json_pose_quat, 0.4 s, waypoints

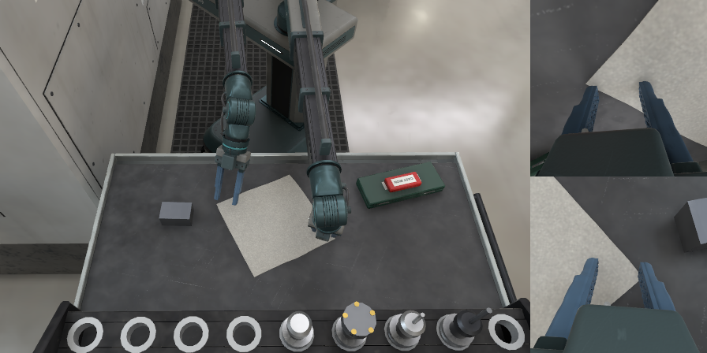R 640 461 50, 50 24 -83, 44 -90 0, 40. L 517 703 20, -27 -13 -95, 44 -90 0, 40. Camera 970 925 996, -40 -39 -83, -70 71 0
{"right": {"position": [0.640, 0.461, 0.050], "rotation": [0.066, -0.932, -0.215, -0.284], "gripper": 0.040}, "left": {"position": [0.517, 0.703, 0.020], "rotation": [0.033, 0.963, 0.225, -0.146], "gripper": 0.040}}

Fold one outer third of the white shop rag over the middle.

{"right": {"position": [0.639, 0.461, 0.051], "rotation": [0.066, -0.932, -0.215, -0.283]}, "left": {"position": [0.517, 0.702, 0.015], "rotation": [0.024, 0.965, 0.239, -0.103]}}
